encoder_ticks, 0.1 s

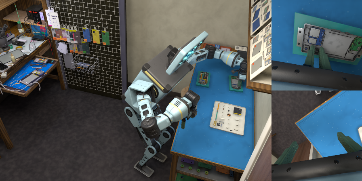R joints 130 51 -77 124 -70 104 -104, 389 -212 1057, 0 0 -100, 0 100 0, 110. L joints 96 80 -69 82 86 -89 26, 459 595 888, 0 0 -100, -41 91 0, 13. Torso joints 393. Base. Camera 850 -1358 2329, -47 60 -65, 79 61 0
3529,2630,1173,3460,1247,3231,868,110,3145,2953,1261,2981,3029,1031,2345,13,393,0,0,2048

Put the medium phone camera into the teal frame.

3522,2631,1169,3462,1241,3227,866,110,3164,2955,1244,2984,3033,1026,2347,13,397,0,0,2048
